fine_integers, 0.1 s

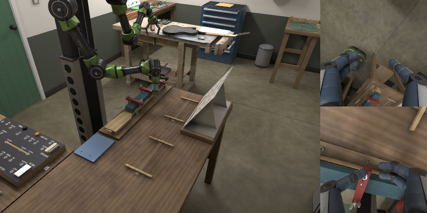R 464 88 964, 1 -1 -100, 40 -92 1, 22, tips 0 -21 130, 12 18 131, -12 18 131. L 79 701 1147, 0 0 -100, 87 50 0, 71, tips 0 45 145, 12 -43 146, -12 -44 146. Base. Camera 1128 -1089 1787, -39 72 -57, 88 48 2
46362,8809,96438,30680,6432,119,2196,0,-2115,13014,1152,1796,13059,-1151,1787,13076,7918,70130,114682,-15719,-27156,-3,7145,0,4507,14542,1151,-4315,14619,-1152,-4382,14627,0,0,0

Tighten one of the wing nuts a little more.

45883,8196,96372,31072,4012,86,1888,0,-1799,12898,1152,1775,13055,-1151,1798,13068,7889,70058,114727,-15719,-27159,-7,7142,0,4558,14489,1151,-4349,14620,-1151,-4344,14622,-11,-17,-6
